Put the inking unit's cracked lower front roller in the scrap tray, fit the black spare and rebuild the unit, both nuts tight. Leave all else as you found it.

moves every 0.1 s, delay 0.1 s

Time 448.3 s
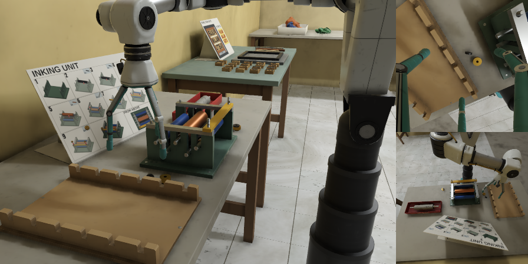C521 R468584441500600500598500520169t500411702i580546701m421546701e514495516

hold
Rt500505500i495497500m505498500
Rt500511500i490495500m510495500
Rt500511500i491495500m509495500
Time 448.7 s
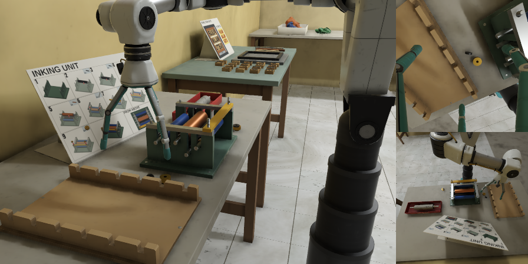C521 R468584441500600500598500520172t500408700i580546700m420546700e514495516

Rt500510499i491495499m509495499
Rt500511499i491495499m509495499
Rt500511500i491494500m509494500
Rt500513500i490494500m510494500
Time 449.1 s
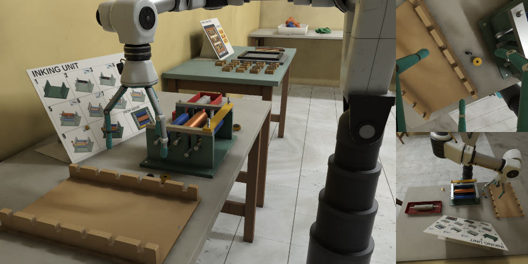C521 R468584441500600500598500520138t500425699i565538699m434538699e514495516

Rt500513500i489494500m511494500
Rt500512500i490494500m510494500
Rt500512500i490494500m510494500
Rt500512500i489494500m510494500
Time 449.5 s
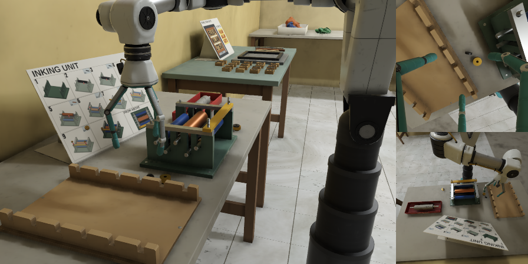C521 R468584441500600500598500520111t500439699i554531699m446532699e514495516

Rt500512500i490494500m510494500
Rt500512499i490494500m510494500
Rt500512489i490494495m510494497
Rt500512479i490494487m510494488
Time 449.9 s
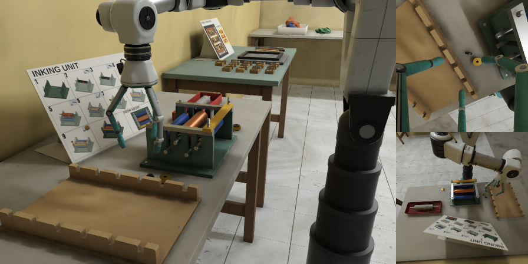C521 R468584441500600500598500520081t500456699i541524699m458524699e514495516

Rt500512471i490494477m510494479
Rt500511480i490494474m511494473
Rt500505490i491495482m509495480
Rt500503498i497499492m503499490
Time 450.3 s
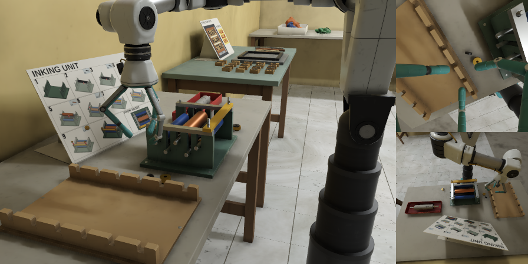C521 R468584441500600500598500520045t500472668i526515672m474515673e514495516

Rt500503499i498499498m501499497
Rt500501499i498499499m502499499
Rt500503498i495497498m506497498
Rt500501500i499500500m501500500
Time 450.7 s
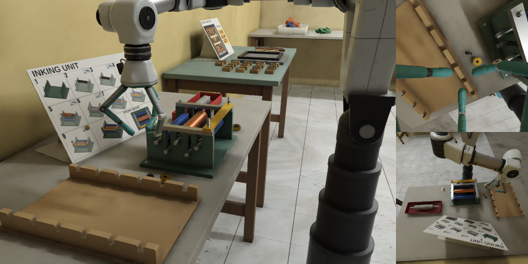C521 R468584441500600500598500520037t500475667i521512667m479513667e514495516

Rt500503499i497498499m502499499
R500500499t500500501i501500501m499500501
hold
R500502500
R501502501
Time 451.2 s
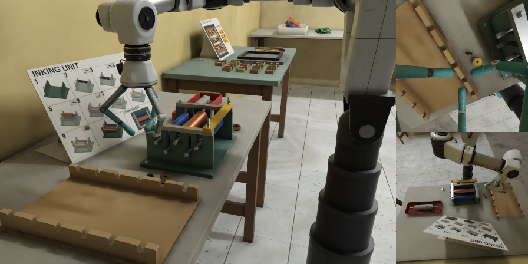C521 R468584441500600500598500520035t500476667i521512668m479512667e514496516

R501504502
R502505502
R502507503
R502509504e500502503
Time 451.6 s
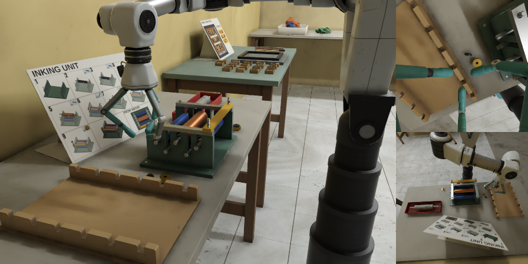C521 R469587443500600500598500520035t500476667i521512668m479512667e514497517

R502510505
R502512505
R502512505
R502514506
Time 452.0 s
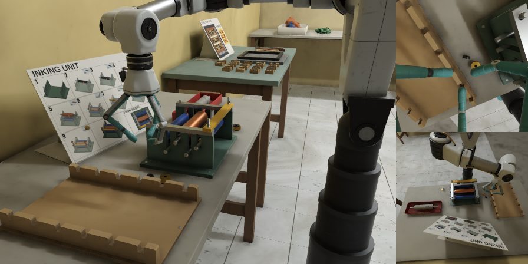C521 R469591445500600500598500520035t500476667i521512668m479512667e514498519

R502514506
R502513505
R501511504
R501508503
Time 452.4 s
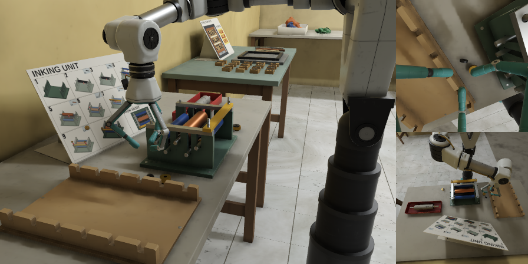C521 R469596447500600500598500520035t500476667i521512668m479512667e515501520

R501506502
hold
hold
R501499499
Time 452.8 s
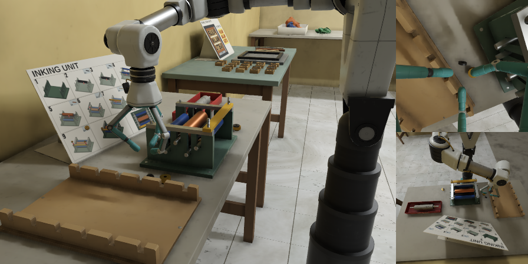C521 R470597448500600500598500520035t500476667i521512668m479512667e515501521

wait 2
Rt500501501i498499501m502499501
hold
Rt500501501i498499501m502499501
Rt500501501i498499501m502499501
Rt500501501i498499501m502499501
Rt500501501i498499501m502499501
Rt500501501i498499501m502499501
Rt500501501i498499501m502499501
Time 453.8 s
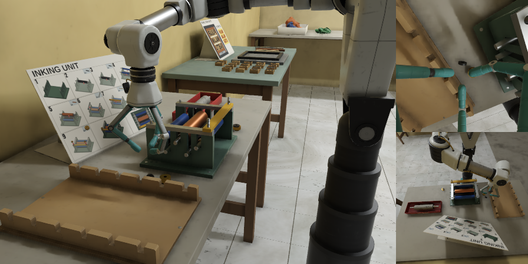C521 R470597448500600500598500520027t500478670i517509670m483510670e515501521

Rt500501501i498499501m502499501
Rt500501501i498499501m502499501
Rt500501501i498499501m502499501
Rt500501501i498499501m502499501
Rt500501501i498499501m502499501
R501500499500501500500t500501501i498499501m502499501
R501503500500503500500t500501501i498499501m502499501
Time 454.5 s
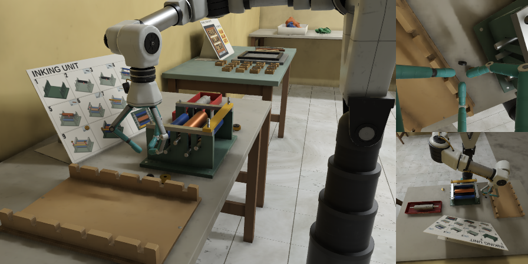C521 R470597448500600500598500520020t500480672i513507672m487508672e515501521

R500506501501506500500t500501501i498499501m502499501
R499510502501509500500t500501501i498499501m502499501
R499513502500511500500t500501501i498499501m502499501
R499516502500511500500t500501501i498499501m502499501
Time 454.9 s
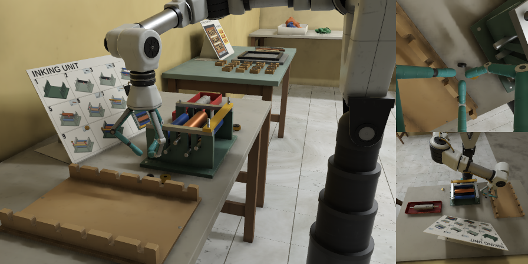C521 R469601448501600501600499510016t500481673i510506673m489506673e515503520

R499516502500508500500t500502501i498499501m502499501
R499516501t500502501i498499501m502499501
R500514500500502501500t500502501i498499501m502499501
R501511499t500502501i498499501m502499501
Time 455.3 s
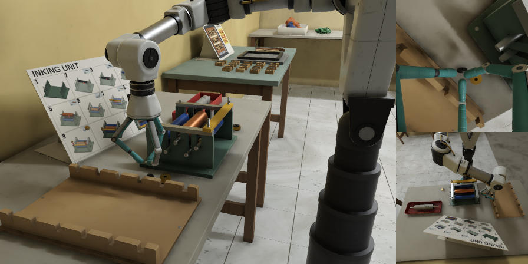C521 R469607449501600501600499503011t500484674i508505675m492505674e515507520

R502507498t500502501i498499501m502499501
R501504499t500502501i498499501m502499501
R501501499t500502501i498499501m502499501
Rt500502501i498499501m502499501
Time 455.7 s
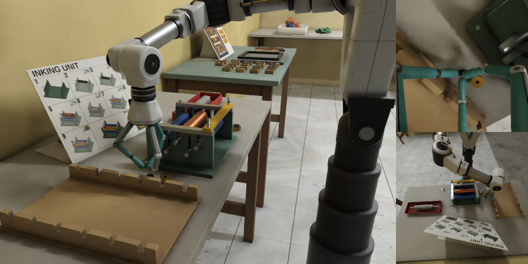C521 R469609449500600501600500502006t500486676i506504676m494504676e515508520

Rt500502501i498499501m502499501
Ri498499501m502499501
Rt500502501i498499501m502499501
Ri498499501m502499501
Rt500502501i498499501m502499501
Rt500502501i498499501m502499501
Ri498499501m502499501
Rt500502501m502499501
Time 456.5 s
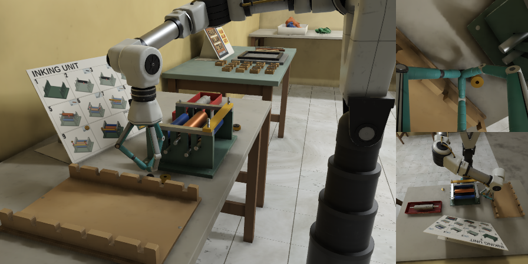C521 R469609449500600501600500502000t500492679i505502681m495502681e515508520

Ri498500501m502499501
Rt500502501
R500493499t500502501i498500501m502499501
R500487499
R500482499t500502501i498499501m502499501
R501483499t500502501i498500501m502500501
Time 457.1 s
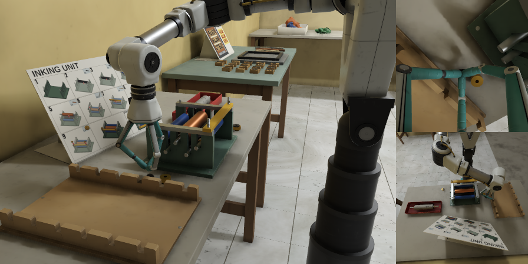C521 R469606449500600501600500502000t500493680i505503683m495502683e515506520

R501487498i499500501m501500501
Rt500502501i499500501m501500501
Ri500500501m500500501
Rt500502501i500500501m500500501
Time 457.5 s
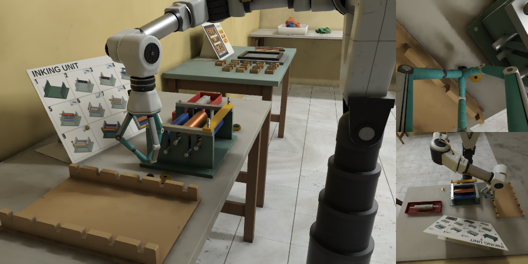C521 R469603449500600501600500502000t500493682i506503685m494503685e515505521

Rt500502501i500500501m500500501
Rt500500501i498499501m502499501
Rt500499501i504502502m495502502
Rt500498502i505502502m495502502
Ri505503502m495502502
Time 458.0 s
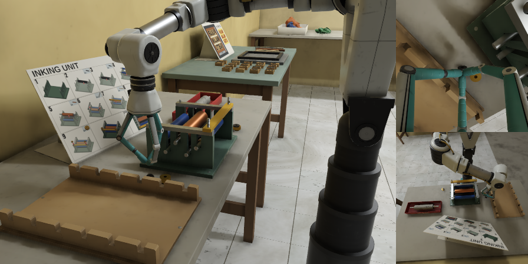C521 R469603449500600501600500502006t500493685i509505688m491505687e515505521

Ri503502502m497502502
Rt500498502i502501502
Ri502501502m498501502
Ri502501501m498501501
Rt500498501i502501501m498501501
R500499499t500498501i502501501m498501501
Rt500498501
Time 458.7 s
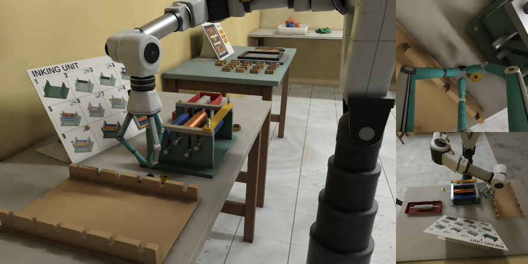C521 R469603449500600501600500502016t500489688i514508691m486508691e515505521

Rt500499501i501501501m499501501
Rt500499501i501501501m499501501
Rt500499501i501501501
Rt500499501i501501501m499501501
Rt500499501i501501501
Rt500498501i501501501m499500501
Rt500498501i501500501m499500501
Rt500498501i502500501
Rt500499501m499501501
Rt500499501i501501501m499501501
Rt500499501i501501501m499501501
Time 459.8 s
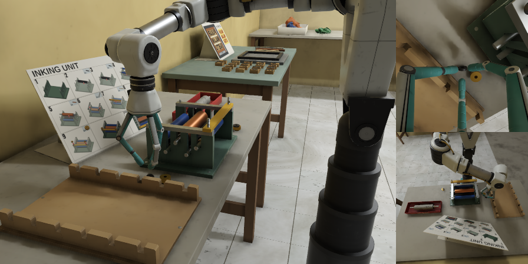C521 R469603449500600501600500502028t500483693i519511695m482511695e515505521

Rt500499501i501501501m499501501
Rt500499501i501501501m499501501
Rt500498501i501501501m499501501
Rt500498501i501501501m499500501
Rt500498501i501501501m499500501
Rt500499501i501501501m498500501
Rt500499501i502500501m498501501
Rt500499501i502500501
Rt500498501i502501501m499501501
Rt500498501i501501501m499501501
Rt500498501i501501501m499501501
Rt500498501i501501501m499501501
Ri501501501m499501501
Rt500498501i501501501m498501501
hold
Rm498501501
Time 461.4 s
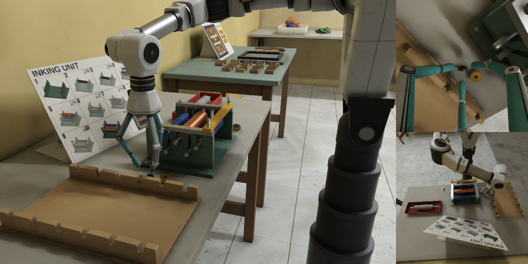C521 R469603449500600501600500502042t500475698i525514699m475515699e515505521

Rt500499501
Rt500499501
Rt500498501
Rt500498501
Rt500498501
Rt500498501
Rt500498501
R500501500500501500500
R500503502500503500500
R499507504500504500500
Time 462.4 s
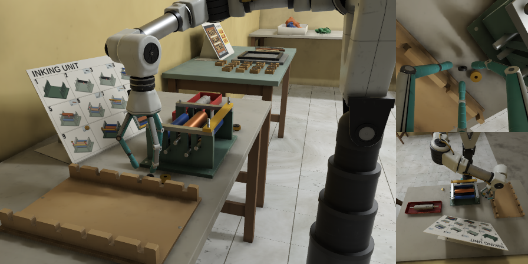C521 R468604450500600500600500500045t500471699i525514699m475515699e515505521

R498509504500504500500
R498510503
R499511501
R500509500
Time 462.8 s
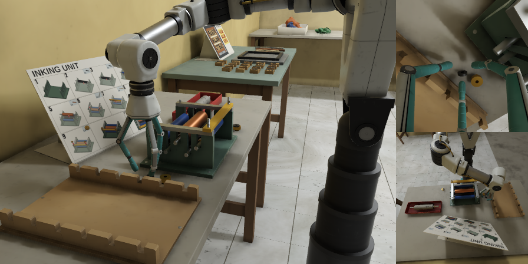C521 R468607451500600500600500497045t500471699i525514699m475515699e516507521

R501506499
hold
hold
hold
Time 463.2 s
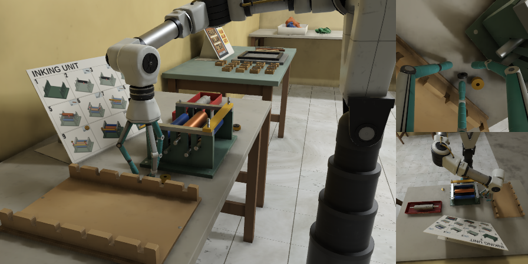C521 R468609451500600500600500497043t500471699i525514699m477514700e516508521

Rm503498500
Rm502499501
Rm502499501
Rm502499501
Rm503498500
Rm503498500
Rm503498500
Rm503498500
Rm503498500
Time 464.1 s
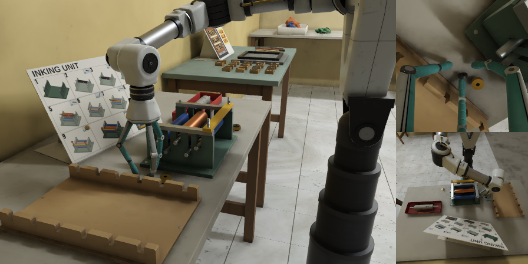C521 R468609451500600500600500497040t500471699i525514699m481511700e516508521

Rm504498500
hold
Rm504498499
Rm504498499
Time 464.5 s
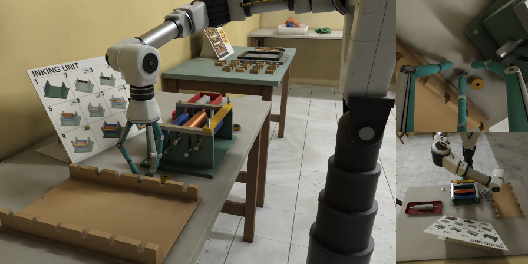C521 R468609451500600500600500497037t500471699i525514699m485509700e516508521

hold
Rm502499500
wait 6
Rt500503500i497498500m498501499
hold
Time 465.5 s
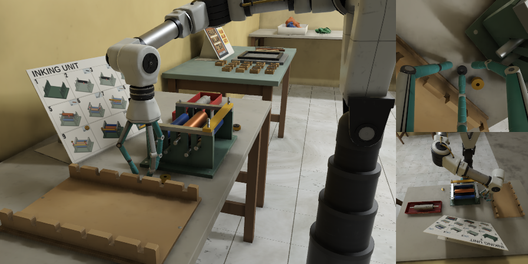C521 R468609451500600500600500497034t500472699i524514699m488507699e516508521

Rt500503500
Rt500503500i497498500m496502500
Rt500503500m496502501
Rt500503500m496502501
Rm497502500
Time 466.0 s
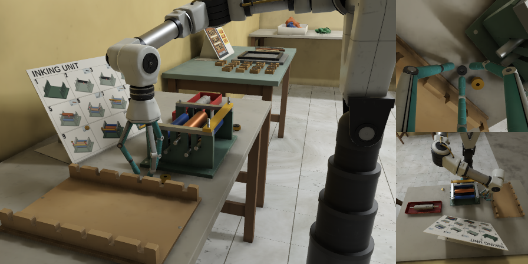C521 R468609451500600500600500497031t500477699i520511699m483510699e516508521

Rm498501500
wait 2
R502501497
R502504496
R503506496
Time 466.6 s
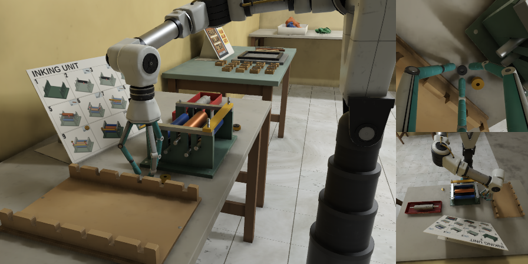C521 R468609450500600500600500497031t500478699i519511699m481511699e516509521

R503506497
R502504498
R501503498
hold
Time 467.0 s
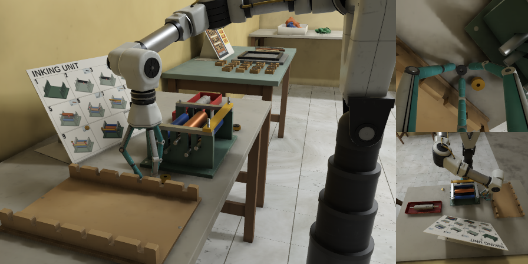C521 R468612450500600500600500497031t500478699i519511699m481511699e516510520

hold
hold
R501501499
hold
R501501499
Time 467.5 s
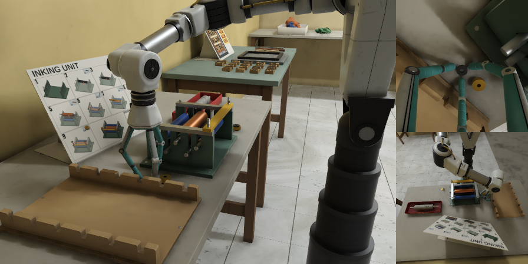C521 R468612450500600500600500497031t500478699i519511699m481511699e516510520

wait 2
Rt500503500i498499500m503499500
Ri498499501
hold
Rt500502500i498499501m502498500
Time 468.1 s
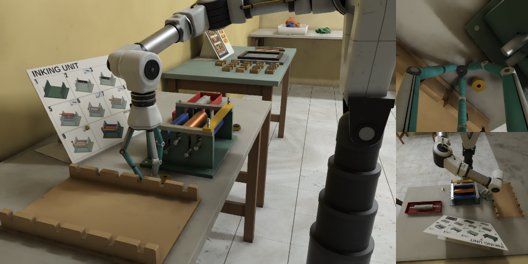C521 R469612450500600500600500497025t500481699i518510700m485509699e516510520

Ri497498500m501499500
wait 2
Ri498499500
hold
Ri498499500
Ri498499500
hold
Ri498499500
Ri498499500
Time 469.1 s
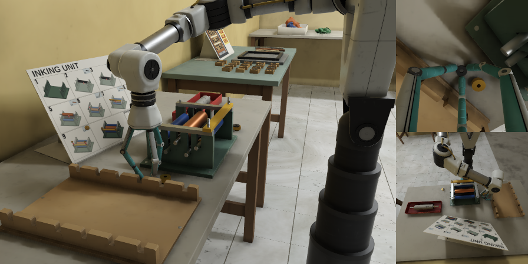C521 R469612450500600500600500497022t500482699i514508700m485509699e516510520

Ri498499500
Ri498499500
Ri498499500
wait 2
Rt500498500i503502500m498501500
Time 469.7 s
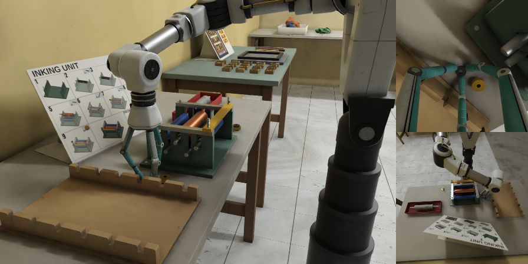C521 R469612450500600500600500497021t500482699i513507700m485509699e516510520

hold
Ri502501499
Ri503502500
Ri504502500
Ri502501500
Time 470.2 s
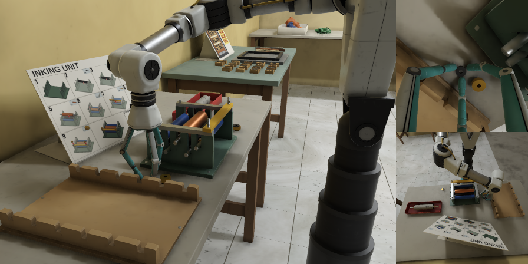C521 R469612450500600500600500497026t500480699i516510699m483510699e516510520

Ri501500501m499501501
Ri500500501
hold
Ri499500501
Rm499501500
Ri499499500
Rm500500499
R500501498i500499499
hold
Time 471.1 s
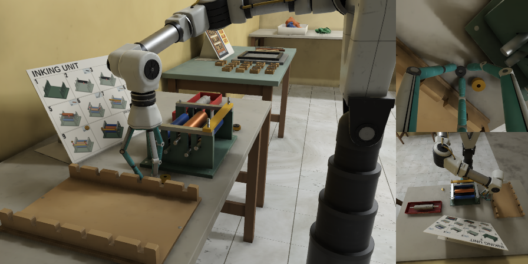C521 R468612450500600500600500497027t500480699i516510700m482510699e516510520

R500502497i501500499
R501502497i501500500
R501502497i501500501
R501502498t500499501i498499501m500498501
Rm501498501
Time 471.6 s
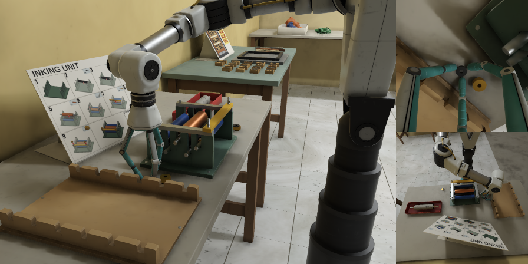C521 R468612449500600501600500497027t500480700i518509699m483510699e515510519

hold
Ri499500500m500498500
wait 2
R501501498m499501500
R501499498m498502500
R501498498t500499499m498503500
Rm499502500
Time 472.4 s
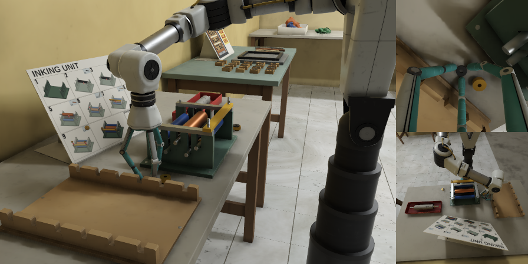C521 R468612449500600500600500497027t500480700i517509699m482511699e515510519

Rm501500500
Rm501499500
Rt500500501
Rt500502501i498500500m502498500
hold
Rt500502500
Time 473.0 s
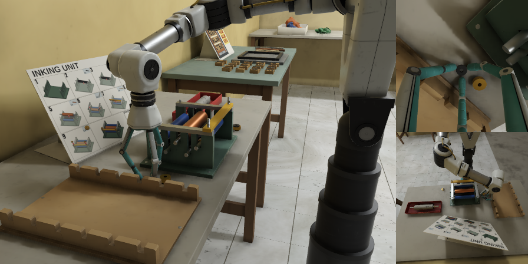C521 R468612449500600500600500497024t500481700i515509699m484509699e515510519

Rt500501500
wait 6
R499499500
R497499500
R496500500
R495500500
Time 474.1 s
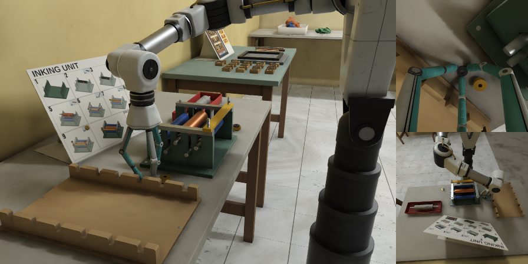C521 R467612449500600500600500497023t500482700i515509699m484509699e515510519

R492499501
R490499501500499500500
R488499501
R488499501501498500500
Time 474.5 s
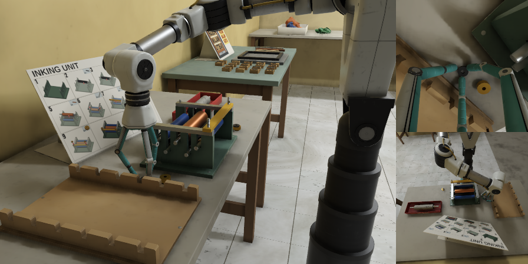C521 R464612450501600500600499498023t500482700i515509699m484509699e515511518

R487499502501497500500
R488499503500495500500
R488499503500494501500
R488498503500494501500
